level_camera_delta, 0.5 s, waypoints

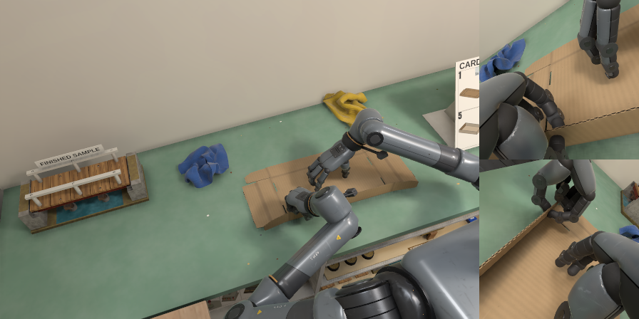R 219 992 714, -2 100 -1, -94 -2 -35, 88, tips 17 -6 124, 28 99 125, 6 99 125, -17 99 121. L 118 999 604, 0 100 0, 61 0 -80, 0, tips 16 -36 107, 24 -49 109, 6 -45 64, -14 -43 56. Camera 1027, -5 77 63, 100 7 0

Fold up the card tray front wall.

R499502499t500500500i500500500m500501500r500500500 L498500500499495500500t503492496i500508493m500500500r500500500
